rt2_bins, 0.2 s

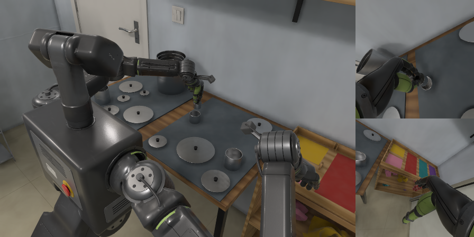R 311 -428 1070, 0 0 -100, 96 -29 0, 96, tips 15 -12 123, 21 106 124, 4 106 125, -13 107 122, -28 104 102. L 652 130 937, 0 0 -100, -95 -31 0, 1, tips 15 -38 124, 24 -61 126, 6 -45 122, -10 -43 56, -22 -42 51. Base. Camera -213 -526 1611, 60 54 -59, 68 -74 2

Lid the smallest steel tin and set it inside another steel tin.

0 128 128 128 128 128 128 0 128 128 128 128 128 128 128 128 128 128 128 128 128 128 128 128 129 111 127 128 128 255 128 128 128 128 128 128 128 128 128 128 128 128 128 128 128 128 128 128
